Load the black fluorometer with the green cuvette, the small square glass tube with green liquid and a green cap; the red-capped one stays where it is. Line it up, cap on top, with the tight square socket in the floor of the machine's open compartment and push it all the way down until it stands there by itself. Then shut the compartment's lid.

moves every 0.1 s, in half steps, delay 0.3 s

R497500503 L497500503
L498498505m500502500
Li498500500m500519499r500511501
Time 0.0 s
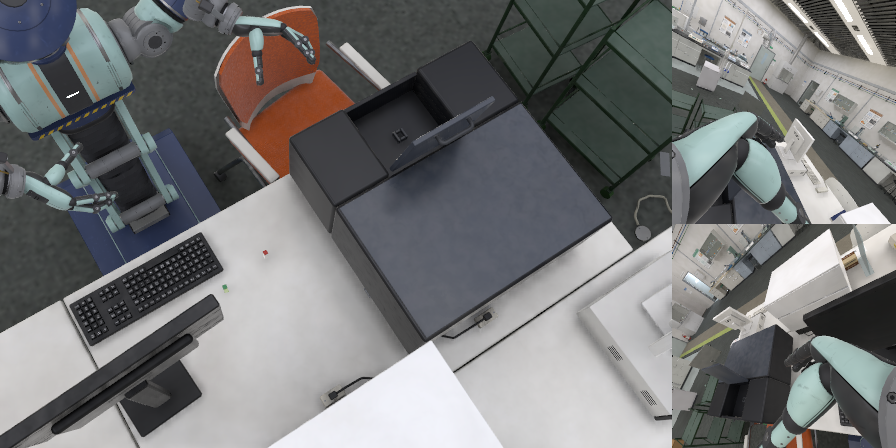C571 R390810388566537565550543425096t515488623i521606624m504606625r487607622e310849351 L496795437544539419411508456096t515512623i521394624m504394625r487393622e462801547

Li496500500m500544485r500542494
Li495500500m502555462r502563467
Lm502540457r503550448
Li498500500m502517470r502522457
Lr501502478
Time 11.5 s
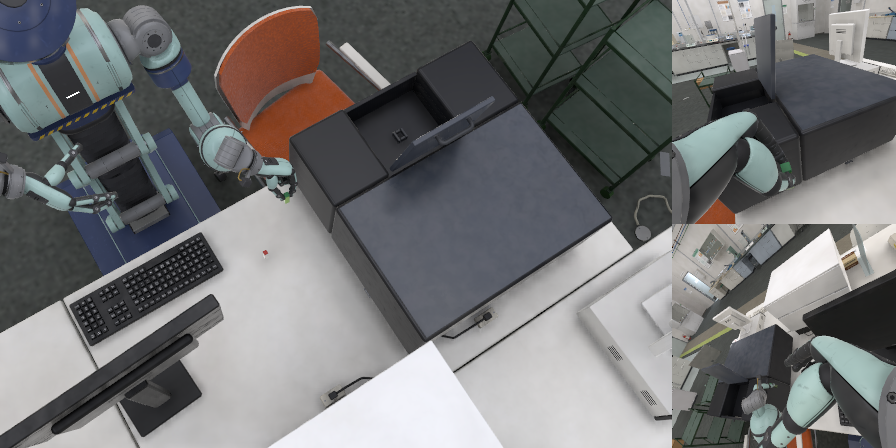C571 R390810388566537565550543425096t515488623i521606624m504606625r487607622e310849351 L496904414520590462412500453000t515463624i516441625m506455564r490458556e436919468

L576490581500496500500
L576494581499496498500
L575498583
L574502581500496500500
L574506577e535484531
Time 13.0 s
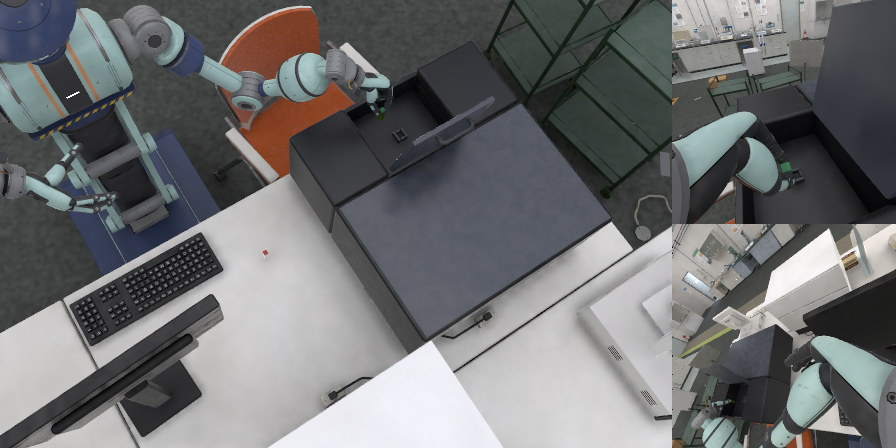C571 R390810388566537565550543425096t515488623i521606624m504606625r487607622e309849351 L561905478523590463416499446000t515463624i516441625m506455564r490458556e463909497

L513564514
L505542507
L502520504
hold
hold
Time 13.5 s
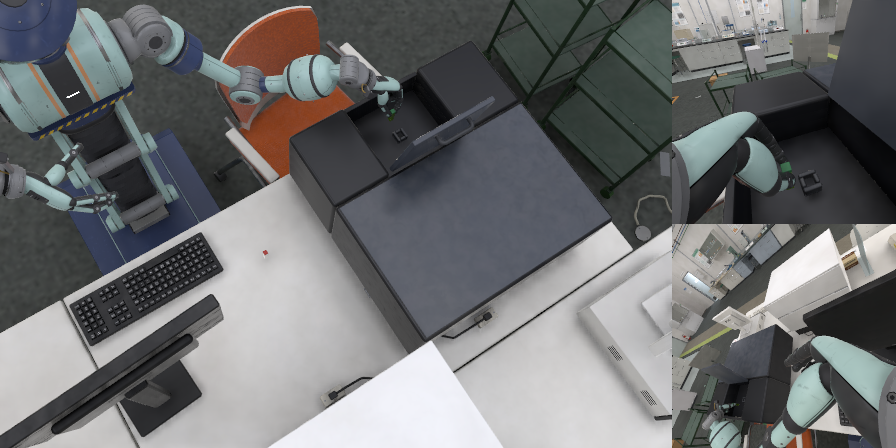C571 R390810388566537565550543425096t515488623i521606624m504606625r487607622e309849351 L570924486523590464416500445000t515463624i516441625m506455564r490458556e461911502

hold
hold
hold
L496500502
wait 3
L508504492498500501500
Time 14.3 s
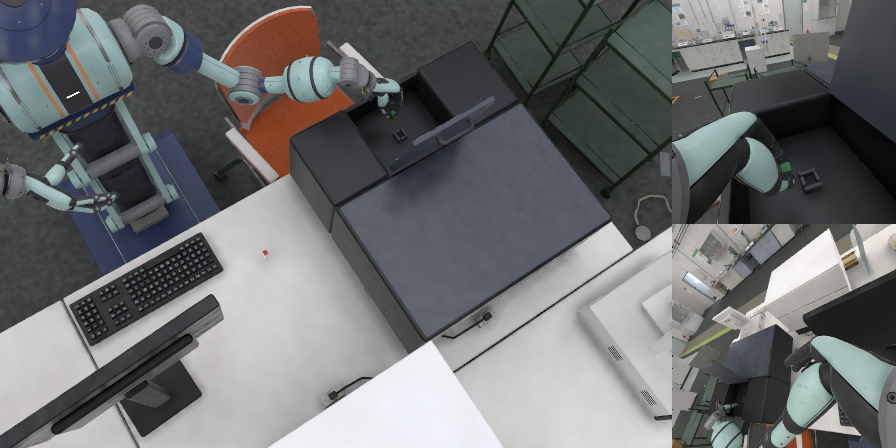C571 R390810388566537565550543425096t515488623i521606624m504606625r487607622e309849351 L570925486524590464416500445000t515463624i516441625m506455564r490458556e460911502

L520508485
L528510479498498501500
L532512478t503485495i502513496m500500499r500499500
L525514483
L515516489499498498500
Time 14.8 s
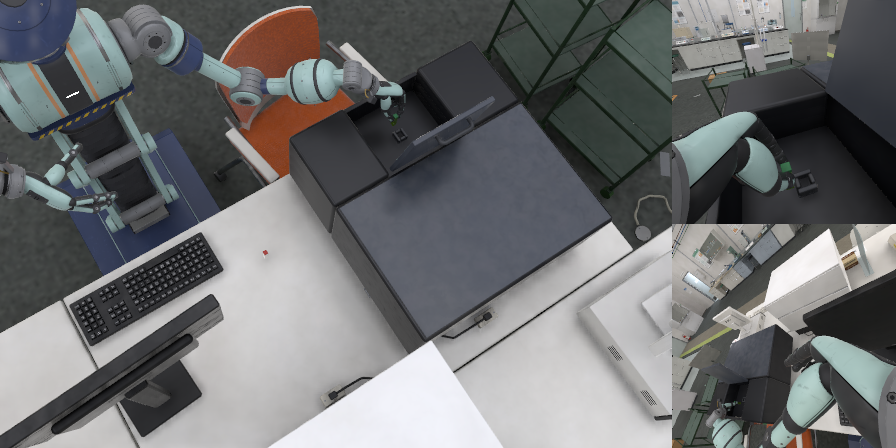C571 R390810388566537565550543425096t515488623i521606624m504606625r487607622e310849351 L573927484523590464417499445000t515463624i516441625m506455564r490458556e462910501

L507518497
L502518499
hold
hold
hold
